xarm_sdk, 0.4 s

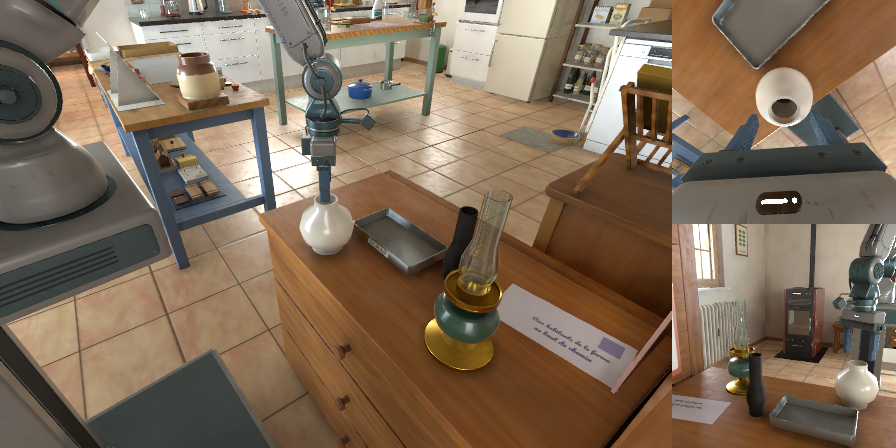R 506 -79 161, 0 0 -100, -64 -76 0, 75. Camera 95 -625 533, 51 64 -57, 77 -63 -1
arm.set_servo_cartesian([505.5, -79.2, 160.7, -179.9, 0.3, -40.1])
arm.set_gripper_position(576)

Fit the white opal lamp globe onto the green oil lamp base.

arm.set_servo_cartesian([505.1, -79.1, 131.7, -179.8, 0.3, -40.1])
